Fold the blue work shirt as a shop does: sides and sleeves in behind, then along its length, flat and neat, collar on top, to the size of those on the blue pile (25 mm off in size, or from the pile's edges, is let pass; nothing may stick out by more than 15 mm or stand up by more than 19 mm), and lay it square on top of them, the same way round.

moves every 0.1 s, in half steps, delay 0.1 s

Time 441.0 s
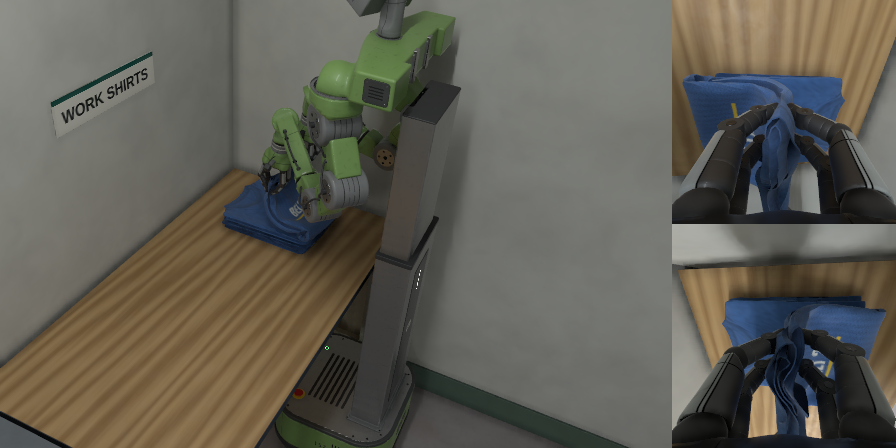C537 R493804735488599505591513461003t518499646i518517644m482508648r482491647e563768699 L473804688488599506408487538001t519507646i518490648m482489649r482508645e512769620

R483498507495500491500 L483498507496500493500
R481500508497500490500 L481498508495500491500
R480500508497500490500 L480498508495500491500
R479498506495500491500 L480498508497500490500
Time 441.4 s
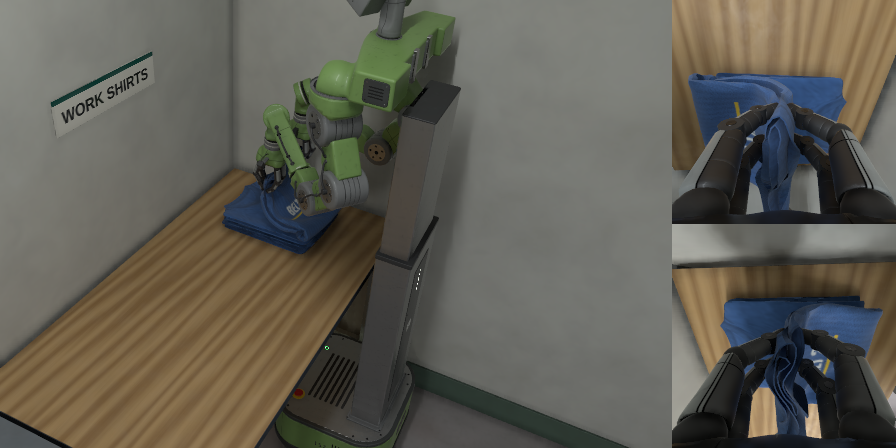C537 R489804737495600502592506461003t518499645i518517644m482508648r482491647e556766703 L469804690495600502408495539001t519507646i518490648m482489649r482508645e508766626

R479498506495500491500 L479498506497500489500
R479498506497500489500 L481498506497500489500
R481498508497500489500i500466481e476490511 L481498508497500490500e480478523
R481498508495500491500 L481498508496500493500
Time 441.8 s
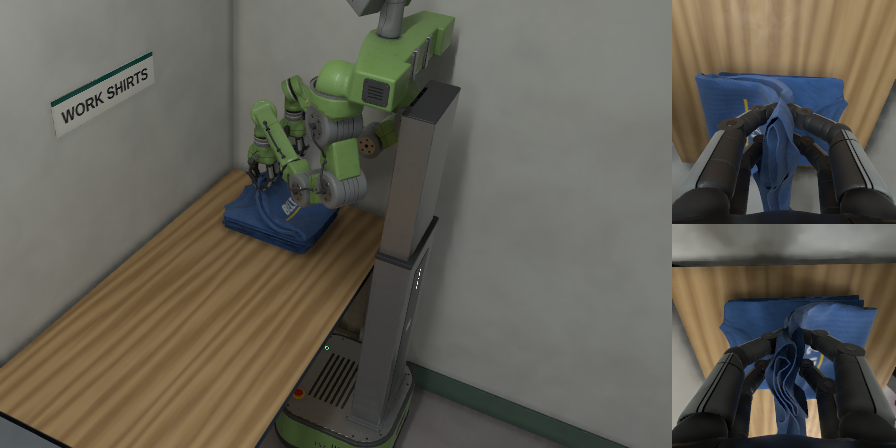C537 R484804739503600499592497461003t518499645i518517644m482509648r482492647e547763707 L464804692503600499408503539001t519507646i518490648m482489649r482508645e503762631

R483498507495500491500 L483498505496500493500
R485498505498500492500 L485498505498500492500
R487496504498500494500m500456466 L487496504498500492500
R489496503498500494500 L488498502498500494500
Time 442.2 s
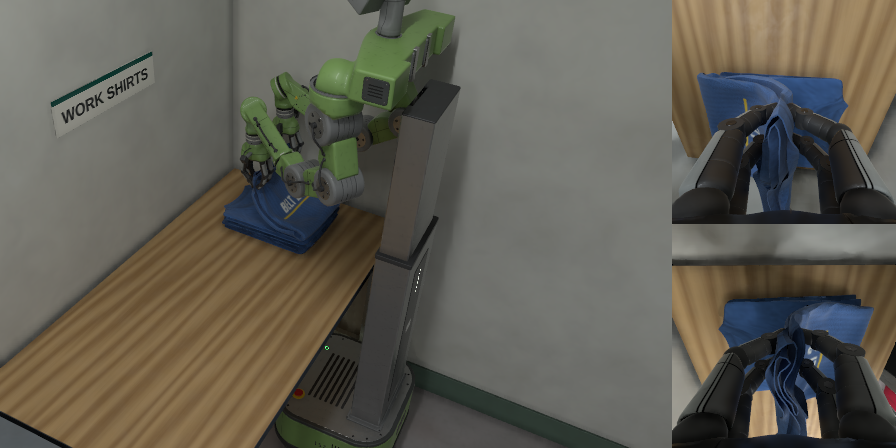C537 R480804740509599496592490461003t518499645i518518644m482509648r482492647e541759710 L460804694509599496408510539001t519507645i518490648m482489649r482508645e498759636

R492498502499500496500 L492498500499500496500
R494500502499500496500 L494498502499500496500m500547464
hold
hold
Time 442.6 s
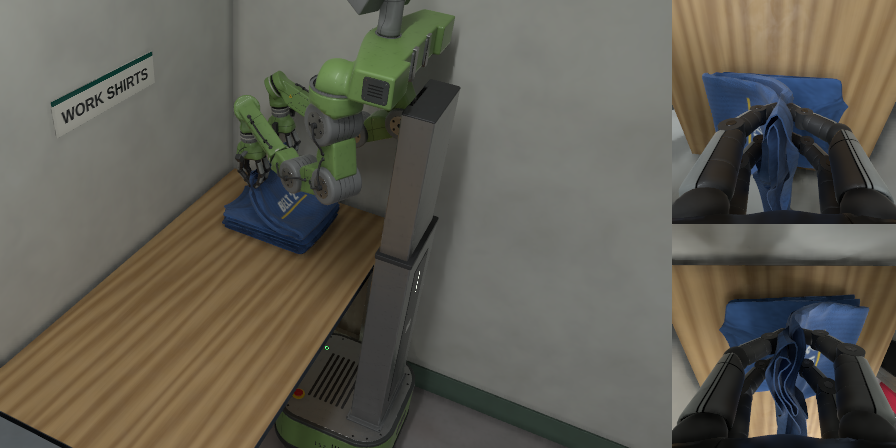C537 R478804741513599495591486461003t518499645i518518644m482509648r482492647e538758711 L458804694513599495409514539001t519507645i518490648m482489649r482508645e496758638

hold
hold
R501498498
R501498498
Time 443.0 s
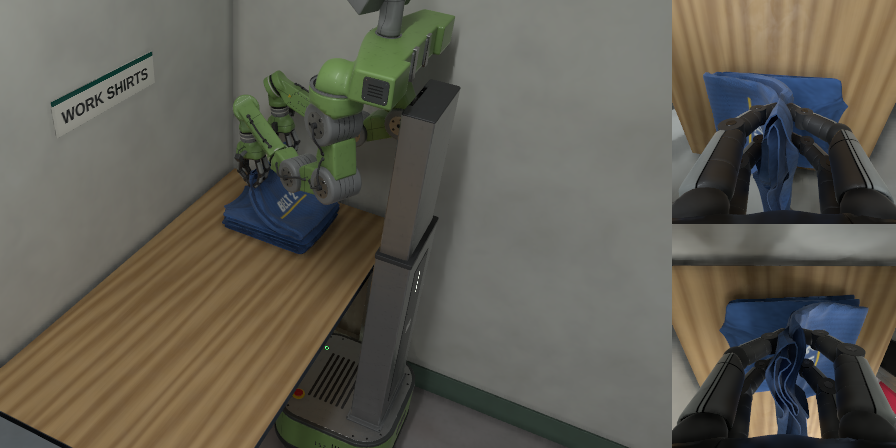C537 R478804741513599495591486461003t518499645i518518644m482509648r482492647e538758711 L458804694513599495409514539001t519507645i518490648m482489649r482508645e496758638

hold
L501498498
hold
hold
hold
hold
L501500498
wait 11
R499502498 L499500498
R498504501499500498500 L498504499499500498500
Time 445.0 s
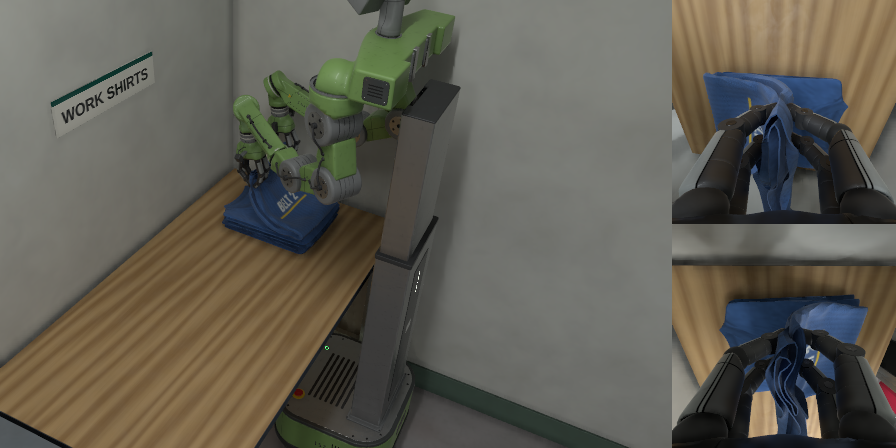C537 R478804741513599495591486461003t518499645i518518644m482509648r482492647e538758711 L458804694513599495409514539001t519507645i518490648m482489649r482508645e496758637

R496506501 L496508501
R492508502499500498500 L494510502499500498500r500460472
R492512500497500497500 L492512502499500496500
R492514500497500497500 L490514501499500496500
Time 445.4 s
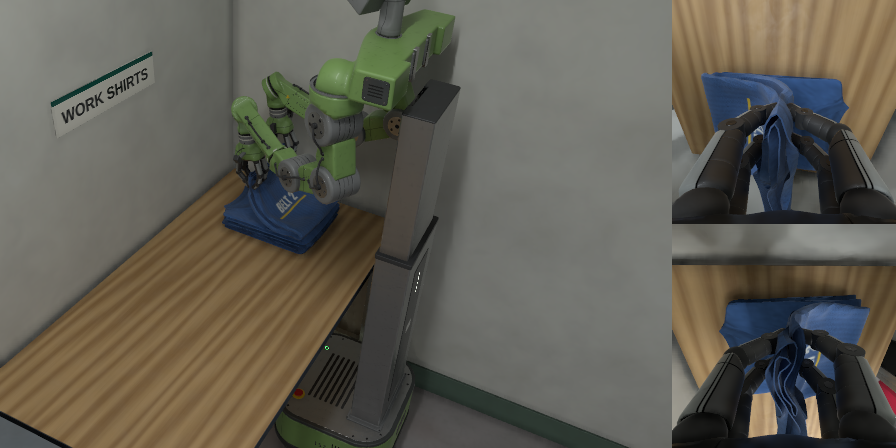C537 R477806742514599494591484461003t518499645i518518644m482509648r482492647e535759713 L457806695515599494409516539001t519507645i518490648m482489649r482508645e495758639

R490516503499500496500 L490516501499500496500i500545466
R489518503498500494500 L490518503499500496500
R487520504 L489520503499500496500
R487522504499500496500 L487522504499500496500
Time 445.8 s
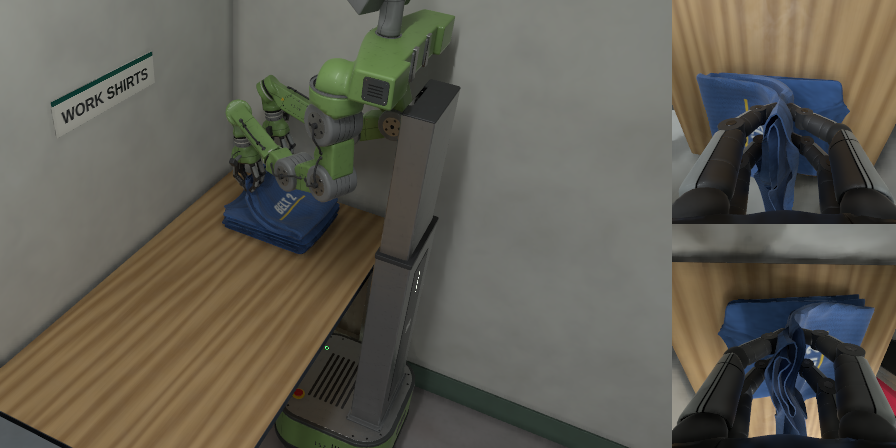C537 R474810743518598492590480462003t518499645i518518644m482509648r482492647e531760714 L455811696518598492410519538001t519507645i518490648m482489649r482508645e492759641

R487524504498500494500 L485524505498498494500
R487524504498500494500 L485524505498498494500
R485524507498500494500 L485524505498500494500
R485526505498500494500 L485526505499500496500
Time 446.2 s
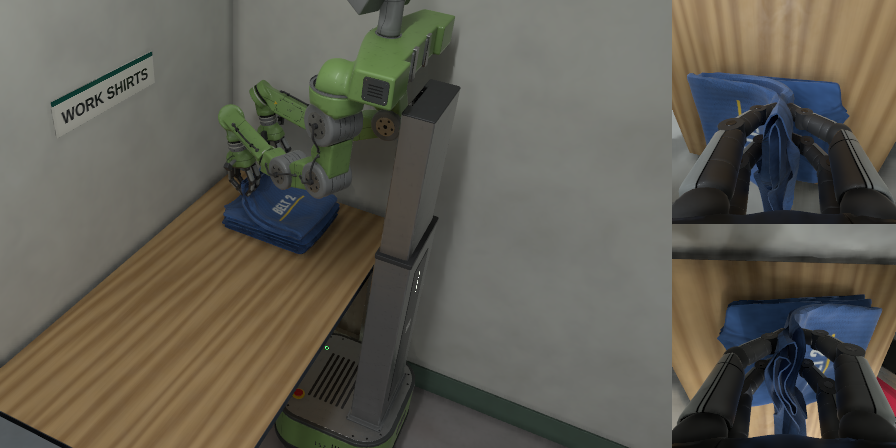C537 R471816744523597491589476462003t518499645i518518644m482509648r482492647e526761717 L451816697522597490410524537001t519507645i518490648m482489649r482508645e487760645

R487526504497500497500 L487526504498500494500t499471482
R487526504497500497500 L487526504498500494500
R487526504498500494500 L487526504498500494500
R487526504498500494500 L487526504498500494500
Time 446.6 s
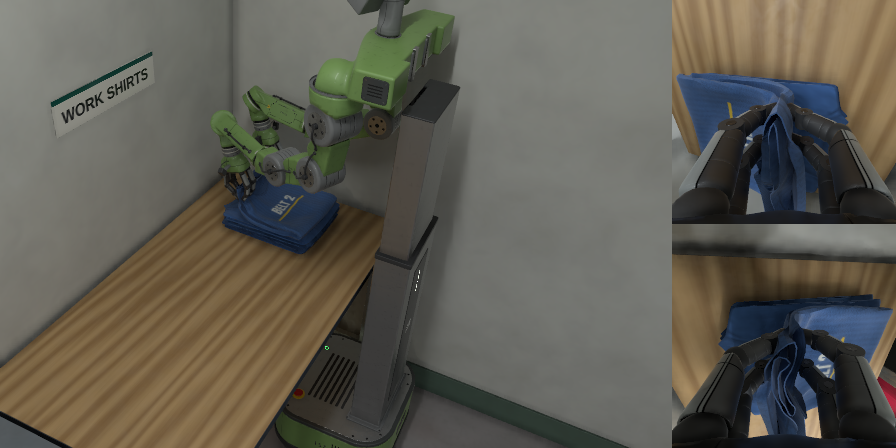C537 R467822746527596488588471463003t518499645i518518644m482509648r482492647e520763720 L448822698527596488412529537001t519506645i518490648m482489649r482507645e482760649

R489524503499500496500 L489524503499500496500
R490522503499500496500 L489524503501500496500
R490522503499498496500 L490522503499500496500
R492520502499500496500 L492520500499500496500
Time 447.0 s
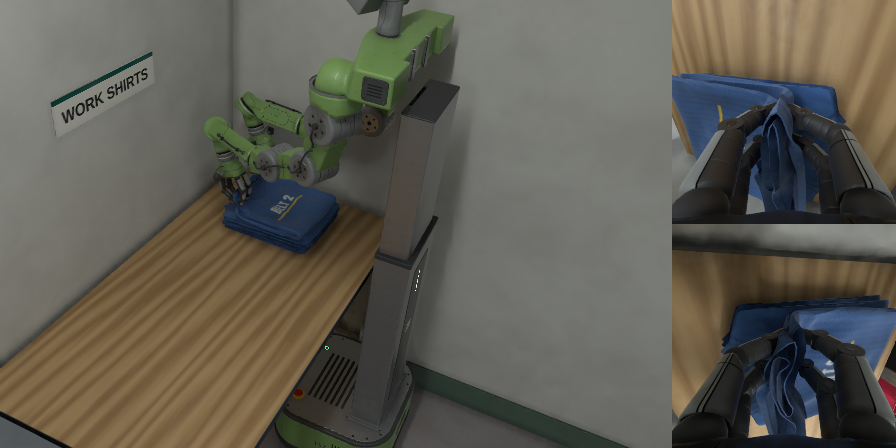C537 R465828747531594487587467464003t518500645i518518644m482509648r482492647e515763722 L445828700531594487413534537001t519506645i518490648m482489649r482507644e478758653

R494518500499500496500 L494518500
R494516502499500498500 L494516500499498498500
R496514499499500498500 L496514499499500498500
R498512501499500498500 L498512501499500498500
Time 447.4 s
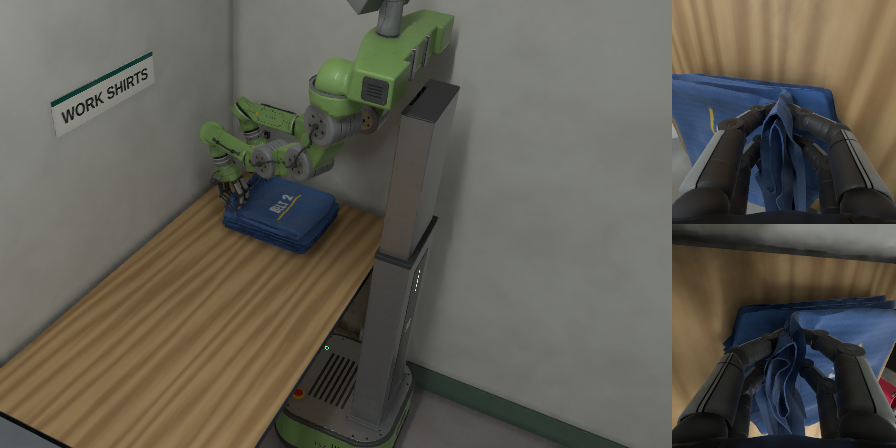C537 R463833748533593486586464464003t518500645i518518644m482509648r482492647e511763724 L443833700533593486414536536001t519506645i518490648m482489649r482507644e475757655

R498508499 L498510501499500498500
R499506498 L499506498
R500504500 L501504498
hold
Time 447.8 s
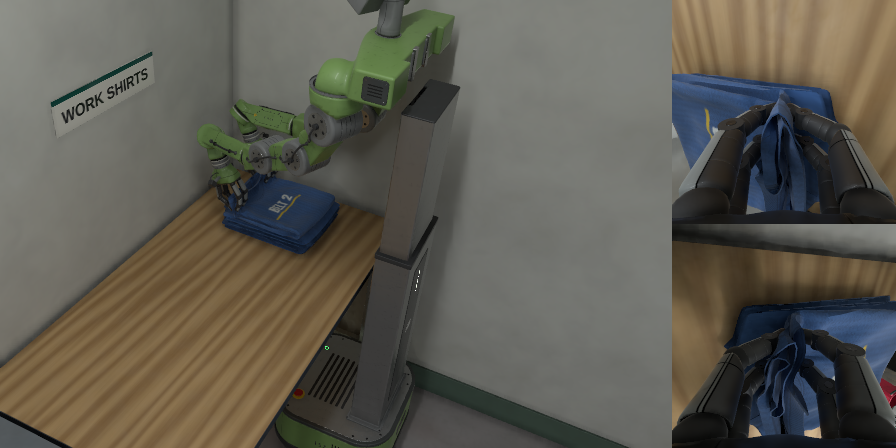C537 R462835748534593485586463464003t518500645i518518644m482509648r482492647e510763724 L443834701534593485415537536001t519506645i518489648m482489649r482507644e473756656

hold
hold
hold
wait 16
R499498498499500498500t501525483i500467482m500458469r500540471 L499500496t499474484i500543468m500545467r500463475
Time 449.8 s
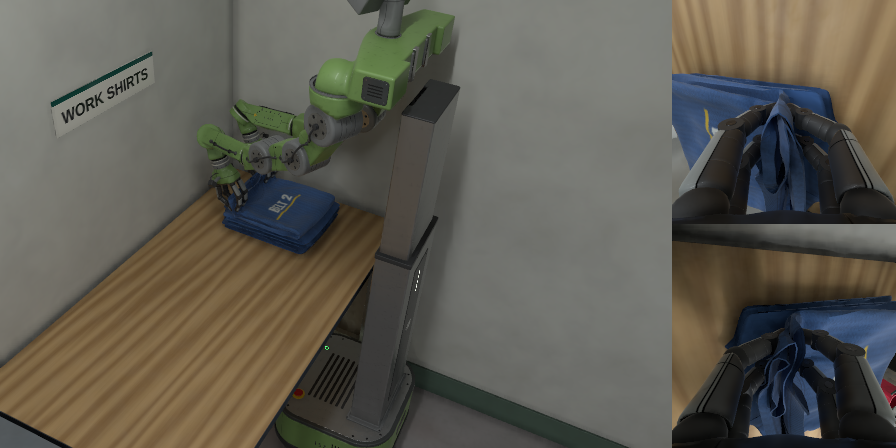C537 R462835748534593485586463464003t518500645i518518644m482509648r482492647e510763724 L443834701534593486415537536001t519506645i518489648m482489649r482507644e473756656

R498496501501502498500t501508493i500480492m500475484r500523486 L497500497t499489492i500526483m500527482r500480488
R496496501502502499500t501484500i500501500m500504496r500494498 L496500499t499511500i500497496m500498495r500507500
R492496502501500502500t500475501i500511502m500519498r500479500 L492498500t499522501i500482498m500484497r500521502
R490496503501500504500t500472501i500515503m500521499r500476500 L490496503501498502500t500524502i500479499m500482498r500524503
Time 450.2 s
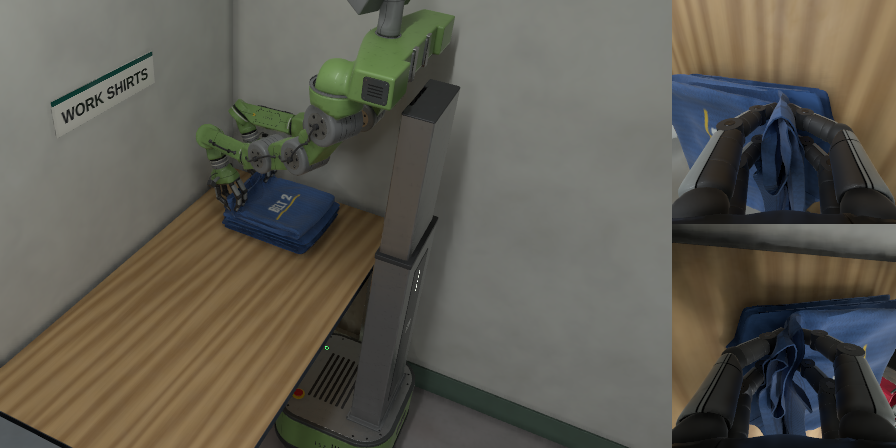C537 R461834748535593485585462464008t519492645i518516644m482512646r482490645e508762725 L441835701534593485415537536006t519511644i518489646m482486647r482510644e472755657

R492496502t500481501m500520500r500478500 L492496502501498504500i500481501m500481500r500523502
R494496502502500501500t500493501i500505501m500508501r500492501 L494496500501500504500t500505500i500492500m500492500r500509500
R492496500503500503500m500501500r500499500 L494496500i500499500m500499500r500501500
R494496500t500504500i500493499m500493500r500507500 L494496502501500502500t500496500i500506499m500506500r500492499
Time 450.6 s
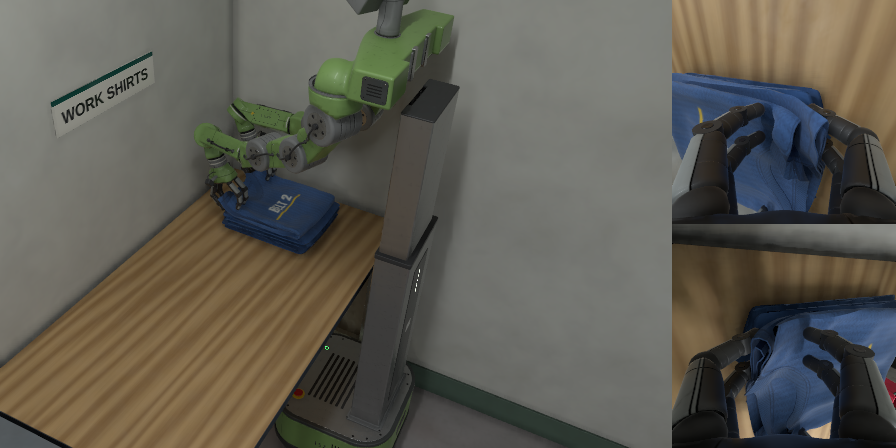C537 R459834749533593486586464463045t519469647i518530647m482531646r482468646e507762725 L439834702533593486414536536045t519531646i518470646m482469646r482533646e471754658

R494496502t500510497i500484495m500484496r500516496 L496498499501500502500t500490498i500516496m500516497r500482496
R498498501t500515496i500478493m500479494r500522494 L498498499t500484495i500525492m500525492r500474492
Rt500510498i500486497m500487497r500514497 Lt500487496i500519494m500519494r500481494
Rt500504500i500496500m500496500r500504500 Lt500494499i500508499m500508499r500492499
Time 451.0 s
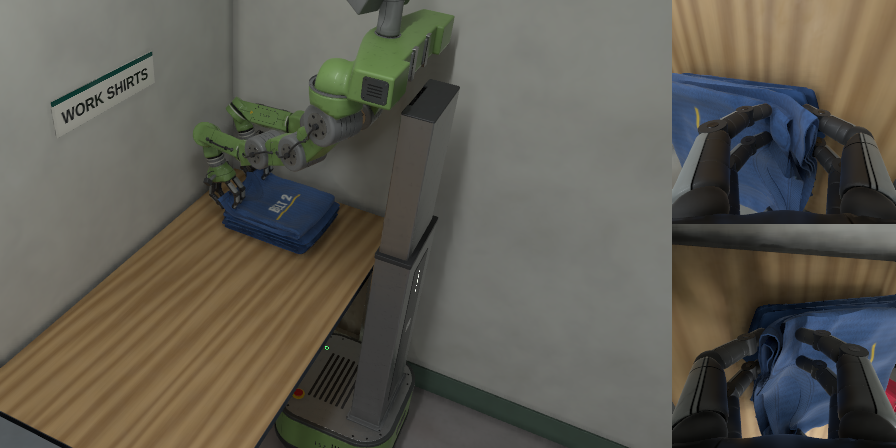C537 R458834750532594487586465463016t519481644i518513642m482515642r482485643e507761726 L438834703532594486413535536015t519518643i518488641m482487642r482513642e470753658

Ri500502503m500502503 Lt500500502i500498503m500499502r500501502
Rt500499501r500497502 Lt500502503i500495504m500498503r500503503
Rt500499501i500503502m500502502r500497502 Li500495503m500497502
Li500497502m500498502r500502502
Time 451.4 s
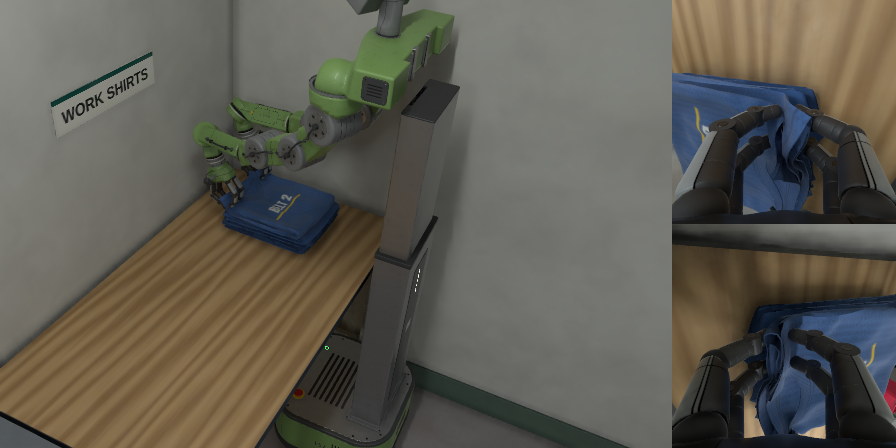C537 R458834750532594487586465463015t519482645i518513644m482515645r482485644e507761726 L438834703532594486413535536012t519516645i518489643m482487644r482512644e470753658

Rt500500501m500501501
Rt500500501i500501501m500501501r500499501 Li500499501m500499501r500501501
Ri500502501m500502501r500499501 Lt500501501i500498501m500499501r500501501
Ri500501501m500501500 Lr500501501
Lm500499501r500501501
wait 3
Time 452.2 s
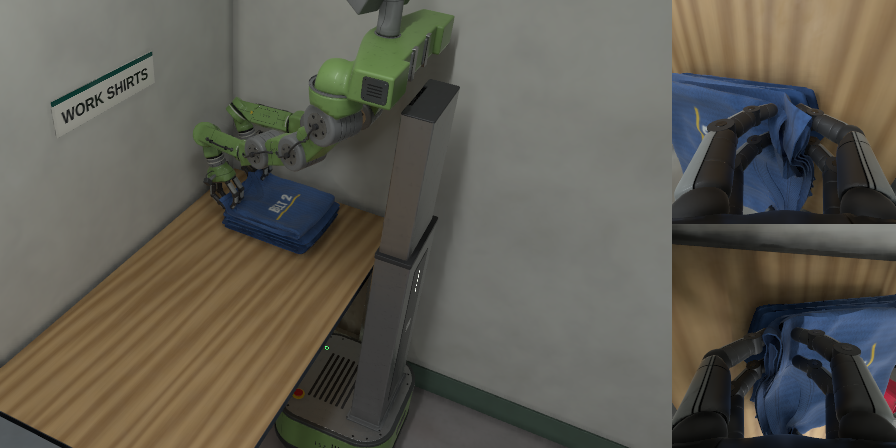C537 R458834750532594487586465463018t519481646i518515646m482517646r482482646e507761726 L438834703532594486413535536017t519518646i518485646m482484646r482516646e470753658

R498498499501500502500t500499500i500501500m500501500r500499500 L499496498502500501500t500501500i500499501m500499500r500501500
R496496499501500504500t500492501i500509501m500509501r500491501 L496496499503500503500t500508501i500490502m500491501r500509501
R494494502501500504500t500481501i500522501m500520501r500480501 L494496500502500506500t500520501i500478502m500479501r500521501
R492494502502500506500t500476500i500527500m500525500r500475500 L492492502502500506500t500524500i500473500m500474500r500526500
R490494503502500506500m500520500 L492492502504500505500m500479499r500521499
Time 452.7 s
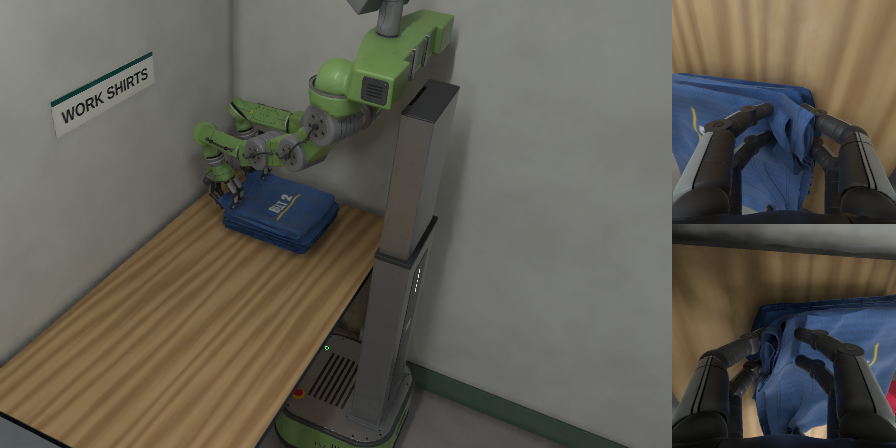C537 R456833750530595487587467463042t519469647i518528647m482528647r482471647e507762726 L436834703529595487413532536042t519530647i518472648m482472648r482528647e471754658

R490496503502500506500 L490492503504502505500t500510499i500488499m500488499
R490494503502500508500i500505500 L490494503504502505500
R489494503504498507500 L490494503504500507500t500501500r500502500
R490494503504500507500 L490494501502500508500
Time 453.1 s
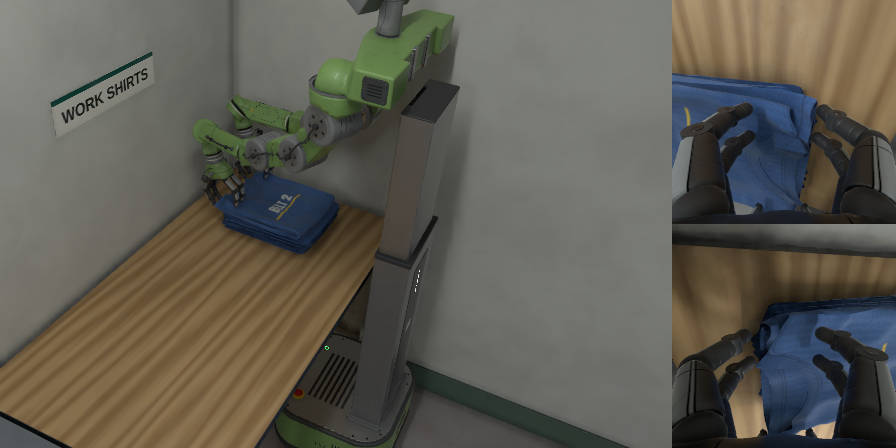C537 R453833752525596489589472463072t519456646i518544646m482544647r482456646e507762725 L434833705526596490412528538072t519544646i518457647m482456647r482544646e471754657

R492494502502500508500 L492494500502500508500
R492494502502500506500 L492494502
R494494500502500506500 L494496502504500505500
R496496499 L496496499
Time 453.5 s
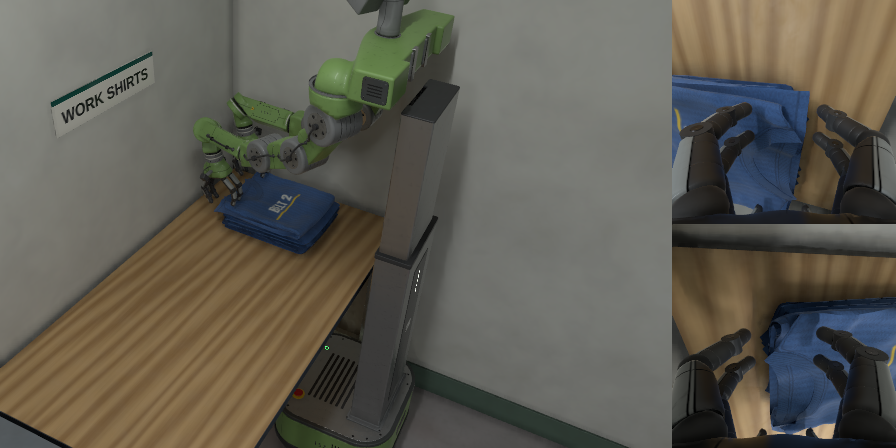C537 R451832753521597491590477462073t519456646i518544647m482544647r482456646e508763725 L431832706521597491410523538072t519544646i518456647m482456647r482544647e472755657

R498496501503500503500 L498496499501500504500
hold
hold
hold
